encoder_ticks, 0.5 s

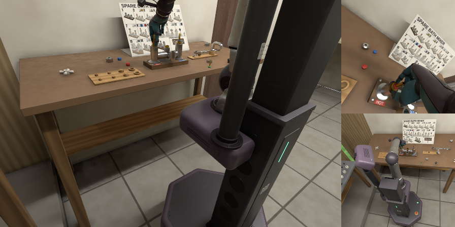R joints -5 3 4 105 -19 38 30, 521 50 958, 0 0 -100, 99 -17 0, 13, tips 16 27 124, 15 66 125, 7 45 72, -10 40 65, -22 41 58. Torso joints 511. Base. Camera -298 524 1151, 69 -50 -53, -56 -83 5
1987,2081,2089,3245,1836,2478,2385,13,16,27,124,15,66,125,7,45,72,-10,40,65,-22,41,58,511,0,0,2048

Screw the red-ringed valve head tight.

1934,2087,2125,3185,1679,2601,2399,21,15,22,124,15,71,125,6,44,74,-10,40,66,-21,39,59,511,0,0,2048
